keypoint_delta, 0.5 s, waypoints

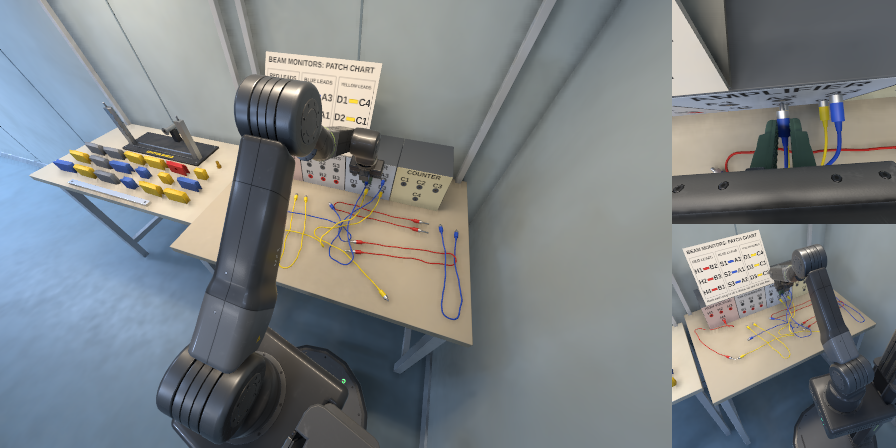R 116 571 692, 13 91 39, 95 0 -32, 12. Base. Head -57 50. Camera 1531, 0 77 64, 100 0 0

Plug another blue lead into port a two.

R504500511512500497489500505 B500500500
